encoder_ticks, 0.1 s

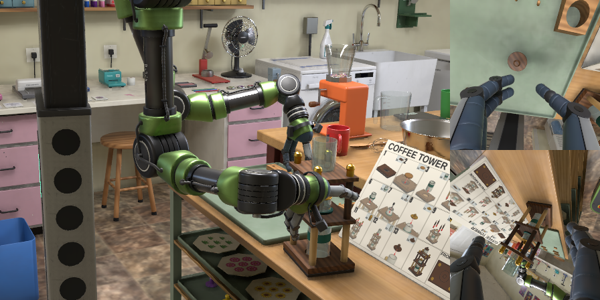R joints 71 -6 104 82 -88 133, 379 -442 226, 57 54 -62, -81 22 -55, 126, tips 0 -75 146, 12 74 147, -12 74 147. L joints -8 12 90 37 -86 116, 553 89 149, -1 0 -100, 25 -97 0, 34, tips 0 26 146, 12 -25 147, -12 -25 147. Torso joints 710. Base. Camera -198 -1606 725, 28 92 -27, 96 -29 2
2854,1982,3233,2986,1050,3559,126,0,-75,146,12,74,147,-12,74,147,1959,2189,3078,2465,1064,3364,34,0,26,146,12,-25,147,-12,-25,147,710,0,0,2048

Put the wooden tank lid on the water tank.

2854,1982,3233,2986,1050,3559,126,0,-75,146,12,74,147,-12,74,147,1977,2183,3031,2470,1097,3317,34,0,26,146,12,-25,147,-12,-25,147,710,0,0,2048
